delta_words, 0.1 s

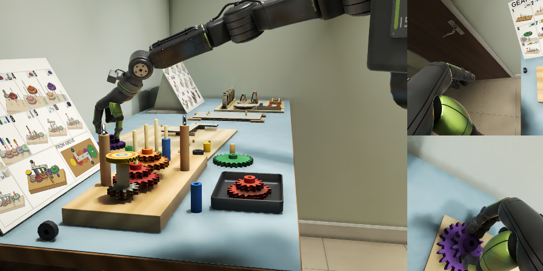R -268 239 1182, 0 100 0, -90 0 44, 29, tips 15 24 124, 23 69 125, 6 69 125, -10 40 66, -21 39 59. L 32 -164 588, 0 100 0, 93 0 36, 96, tips 15 12 123, 21 -106 124, 4 -106 125, -13 -107 122, -28 -104 102. Base. Camera 1108, 0 20 98, 100 0 0

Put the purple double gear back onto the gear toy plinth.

R down 1 tipaway 0 close 2t500502500i500498500m500498500r500500500l500500500 L right 0 B500500500
